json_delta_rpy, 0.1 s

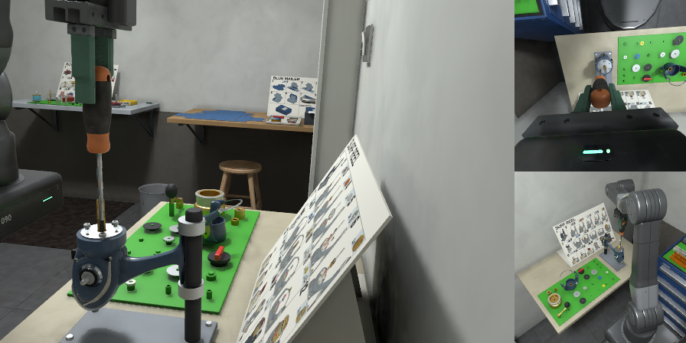R 483 -289 330, -4 0 -100, -3 100 0, 31. Base. Camera 747 -768 373, -13 96 -25, 99 15 5

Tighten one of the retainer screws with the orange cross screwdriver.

{"arm": {"position": {"x": -0.1, "y": -0.3, "z": 1.0}, "rotation": {"roll": 0.3, "pitch": 0.2, "yaw": 11.4}, "grip": 0.01}}
